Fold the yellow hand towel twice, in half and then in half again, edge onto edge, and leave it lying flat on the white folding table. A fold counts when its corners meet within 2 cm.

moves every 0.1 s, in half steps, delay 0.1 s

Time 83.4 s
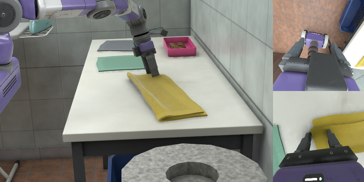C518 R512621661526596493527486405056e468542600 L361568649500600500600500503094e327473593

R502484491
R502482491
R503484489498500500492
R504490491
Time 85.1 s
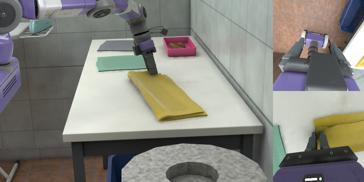C518 R512621662526596492527485405015e468542601 L361568649500600500600500503094e327473593

hold
R500500500500500500495
R500502500500500500495
hold
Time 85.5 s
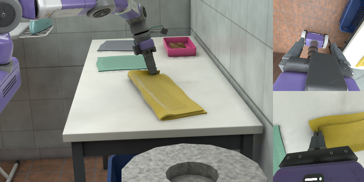C518 R512620662526596492527485405003e468541601 L361568649500600500600500503094e327473593

hold
hold
R500504500500500500490
hold
hold
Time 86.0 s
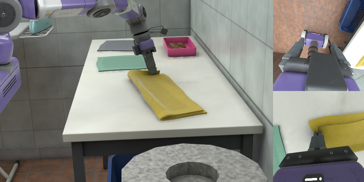C518 R512620662526596492527485405003e468541601 L361568649500600500600500503094e327473593

R500504500500500502500
hold
hold
R502488500503498497500e513492486
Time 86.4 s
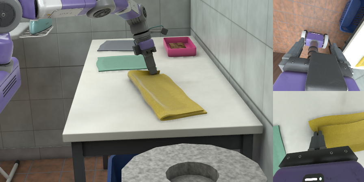C518 R512620662526596492527485405003e468541601 L361568649500600500600500503094e327473593

R503472497505498497500
R510464498507498496500
R515464502509498494500
R523478509509498494500
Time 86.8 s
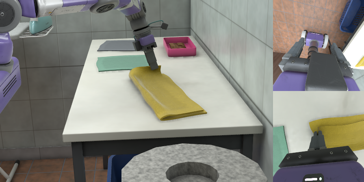C518 R514613662530595498528489405003e472536596 L361568649500600500600500503094e327473594

R528498513509498494500
R527518516507496494500
R519528516507496494500
R509532512
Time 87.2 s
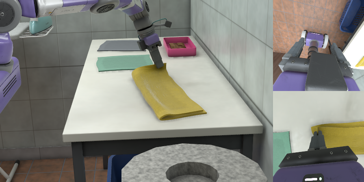C518 R519616665534594504530493405003e471539597 L361568649500600500600500503094e327473594

R504528509
R501516506
hold
hold
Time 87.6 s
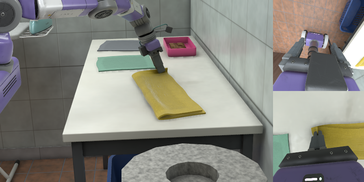C518 R520620666534594504530493405003e469542599 L361568649500600500600500503094e327473594

hold
R500502500
R498498500
R496482499502500500500
R493464498
R491452498
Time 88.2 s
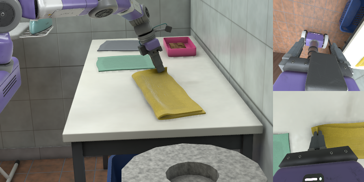C518 R519617666535594505530494405003e471538597 L361568649500600500600500503094e327473594

R490454501502500500500e509468485
R495478505e503490495
R501506510502498500500e498510507
R503528512502498500500e495524512
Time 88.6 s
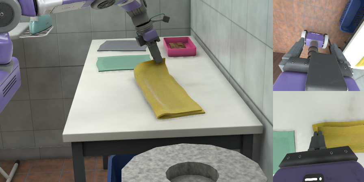C518 R518610666535593506530495405003e471535596 L361568649500600500600500503094e327473594

R507540511
R508542508502500500500
R508534506
R505520503
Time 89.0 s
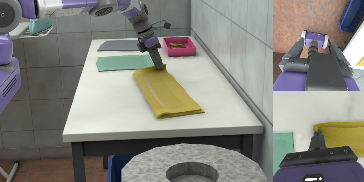C518 R519618668535593507530495405003e469542599 L361568649500600500600500503094e327473593

hold
hold
R500500500500500500513
hold
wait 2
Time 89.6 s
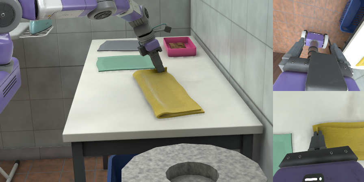C518 R519620668536593507530495405003e469543599 L361568649500600500600500503094e327473593

hold
hold
R500498500500500500516
R499492504
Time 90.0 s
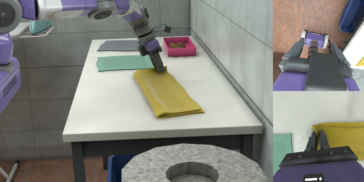C518 R519620668535593507530495405023e469543599 L361568649500600500600500503094e327473593

R498484509500500500518
R498472509
R497460503
R496456478500500502500
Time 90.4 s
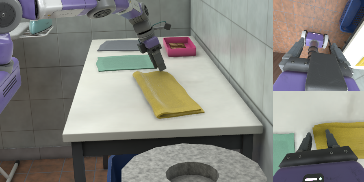C518 R519615670536593507530495405048e469539600 L361568649500600500600500503094e327473593

R498456451503500505500
R501464423504500507500e547442411
R504472402503500512500e543444396
R506480389504500515500e536450385
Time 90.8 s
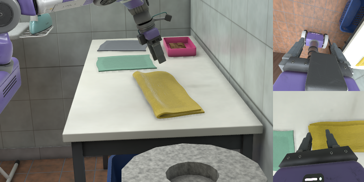C518 R519606657532594509530498405048e478526582 L361568649500600500600500503094e327473593

R508486380506498517500
R509492376506498517500
R511492375507500519500e510474386
R511496375507500521500
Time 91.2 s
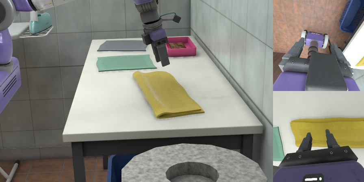C518 R521603631520597513531506405048e482517556 L361568649500600500600500503094e327473594

R511500375507498521500
R512502377505498519500
R512504379504500517500e488512404
R512508379506500517500
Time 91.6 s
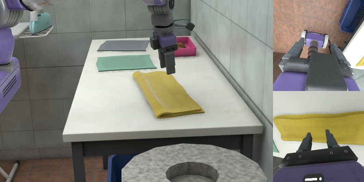C518 R523603604506598518530516406048e480516533 L361568649500600500600500503094e327473594

R514510377506500517500
R514512385505500513500
R512516396502500510500
R510522411501498506500e486512462
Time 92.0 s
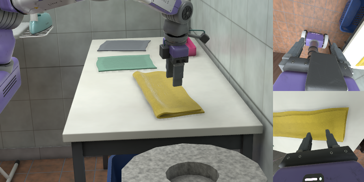C518 R526605577495597523528523407048e476521517 L361568649500600500600500503094e327473594

R512526425e490492484
R509530446e498492499
R506528467e501506498
R502520485e501510498
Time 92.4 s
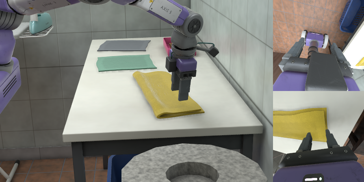C518 R528611563493597523528524407048e474521515 L361568649500600500600500503094e327473593

hold
R500500500
hold
R500502500
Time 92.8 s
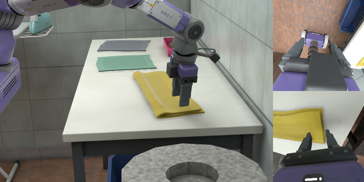C518 R528613562494597523528524407048e474521515 L361568649500600500600500503094e327473593

R499516502
R499532504
R501536504
R500534502
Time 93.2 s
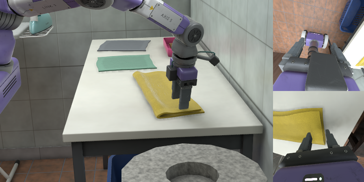C518 R528617562493597523528524407048e476525515 L361568649500600500600500503094e327473593

R498524500
R499514502
R499508504
R498504507
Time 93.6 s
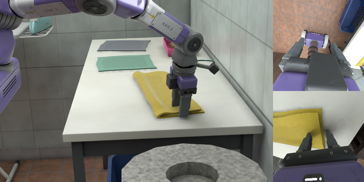C518 R528622563493597523528524407048e476527516 L361568649500600500600500503094e327473593

R497500511
R495500514
R497492511
R497486511
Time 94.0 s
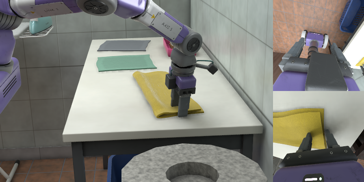C518 R527622565493597523528524407048e477526517 L361568649500600500600500503094e327473593

R497482511
R497484511
R497486511
R497486511
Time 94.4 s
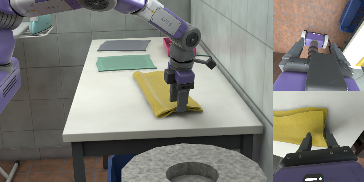C518 R527618567494597523528524407048e476523518 L361568649500600500600500503094e327473593

R495488514
R496490516500500502496
R497494513
R498500509500500500482
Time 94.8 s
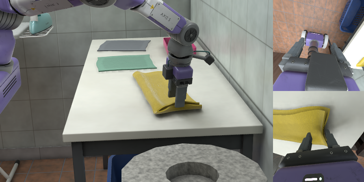C518 R526616570493597523528524407048e477522519 L361568649500600500600500503094e327473593

R500510500
R502516491500500500475
R505518486
R504516484
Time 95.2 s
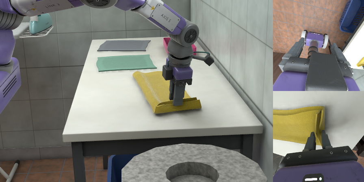C518 R526618570493597523528524407015e477524519 L361568649500600500600500503094e327473593

R503510489
hold
hold
R500504498500502500492
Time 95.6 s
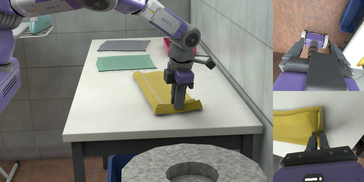C518 R526619568493597524528525407015e477525518 L361568649500600500600500503094e327473593

R500504498500502500492
R500504498498500500492
R500504498498500500494
hold
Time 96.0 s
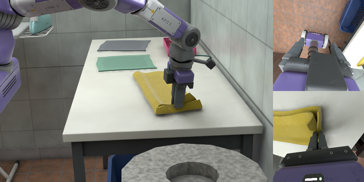C518 R526619568493597523527524407008e477524518 L361568649500600500600500503094e327473593

hold
hold
hold
R500506502
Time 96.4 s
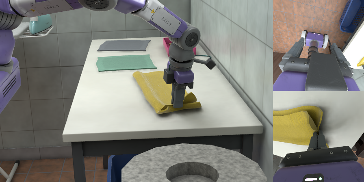C518 R526619568493597523527524407006e477524518 L361568649500600500600500503094e327473593

hold
hold
R500504502500500500490
hold
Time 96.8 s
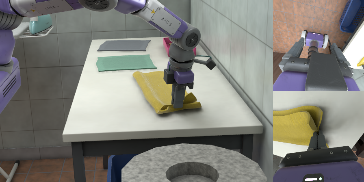C518 R526619568493597523527524407005e477524518 L361568649500600500600500503094e327473593

hold
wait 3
R497486505
R497466511500498500500
R496448517
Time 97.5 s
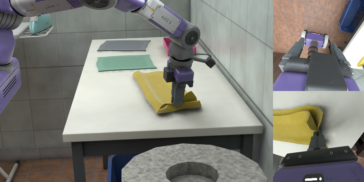C518 R526616569493597523528524407005e476522519 L361568649500600500600500503094e327473593

R494438524500498500500
R494430534500498500500
R491428546500496500500e494460518
R491430562e498466525
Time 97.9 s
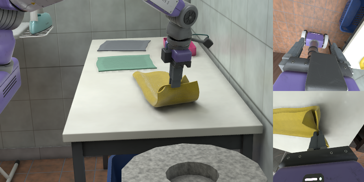C518 R525601576493597523530524408005e475512522 L361568649500600500600500503094e327473593

R490436573500496500500
R489448584
R488460590500498500500
R487474594500496500500
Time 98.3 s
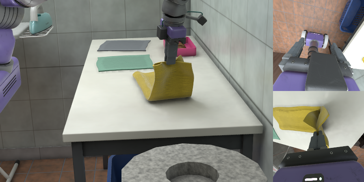C518 R522589594492597522531524408005e476507532 L361568649500600500600500503094e327473594

R486486597
R486496599502496500500
R488506596
R488516596500496500500e516534568
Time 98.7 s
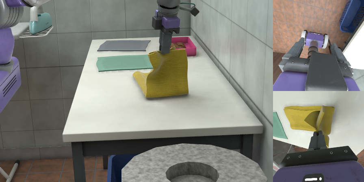C518 R519588616491597523534524409005e480510546 L361568649500600500600500503094e327473594

R488524596e514542571
R487532594500498498500
R487536592501496498500
R486540588
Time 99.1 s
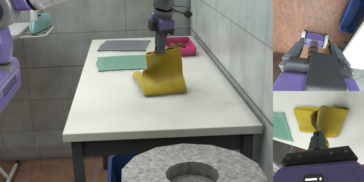C518 R516594637491597522536524410005e482519563 L361568649500600500600500503094e327473593

R487544584
R488546575
R490544565
R491540552
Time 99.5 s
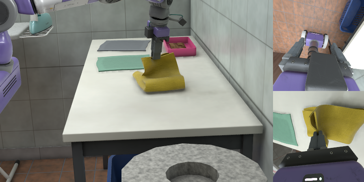C518 R513604654491597522536524410005e480530579 L361568649500600500600500503094e327473593

R492538541
R495534528
R496530516
hold
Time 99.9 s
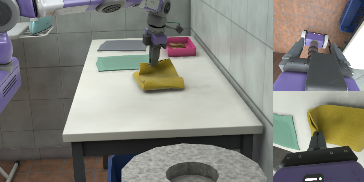C518 R512612661491597523536524410005e477537587 L361568649500600500600500503094e327473594

R500504500500498500500
hold
hold
hold
R500488498
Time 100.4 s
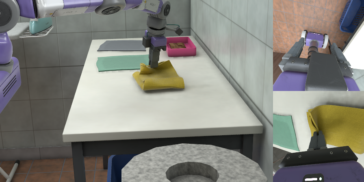C518 R512613661491597522537524410005e477537587 L361568649500600500600500503094e327473594

R498474499
R494472501
R491480504
R493502506
